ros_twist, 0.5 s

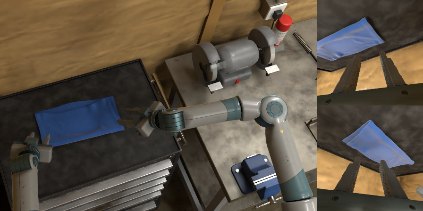R 714 164 1105, 57 42 -71, -60 80 0, 44. L 737 480 1106, 64 -30 -71, 43 90 0, 43. Camera -18 534 2753, 39 -27 -88, -38 -92 12

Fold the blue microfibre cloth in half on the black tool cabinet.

right_twist: {linear: {x: 0.047, y: 0.008, z: -0.030}, angular: {x: 0.00, y: 0.00, z: 0.00}}
right_gripper: {position: 0.032}
left_twist: {linear: {x: 0.044, y: -0.010, z: -0.029}, angular: {x: -0.02, y: -0.03, z: 0.06}}
left_gripper: {position: 0.032}
